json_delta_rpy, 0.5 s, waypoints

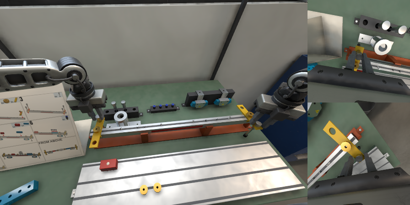R 339 -460 113, 1 0 -100, -50 -87 0, 33. L 437 178 127, 0 0 -100, 0 -100 0, 19. Base. Head -7 46. Camera 120 -10 510, 69 -8 -72, -12 -99 0

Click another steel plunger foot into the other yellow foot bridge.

{"right": {"position": {"x": 0.4, "y": 0.0, "z": -0.1}, "rotation": {"roll": -0.2, "pitch": 0.4, "yaw": -0.5}}, "left": {"position": {"x": 0.1, "y": 0.1, "z": -17.9}, "rotation": {"roll": 0.0, "pitch": 0.0, "yaw": -0.5}, "grip": 0.00}, "base": {"forward": -0.2, "left": 0.0, "turn_left": 0.0}, "head": {"pan": 0.4, "tilt": 0.0}}
